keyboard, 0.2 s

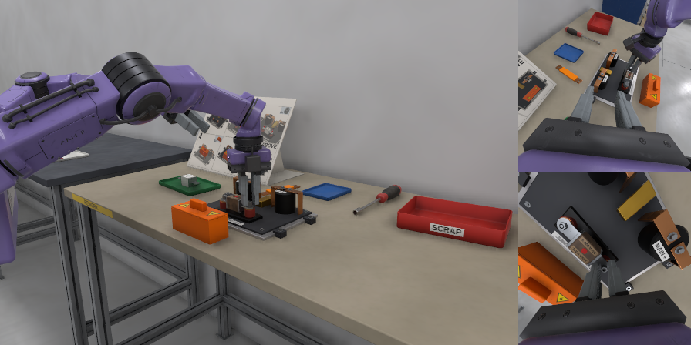R -29 316 969, 0 100 0, 96 0 27, 17. L -173 175 1190, 71 58 -40, -49 -1 -87, 40. Base. Camera 381, -1 25 97, 100 2 0

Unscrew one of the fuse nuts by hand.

-
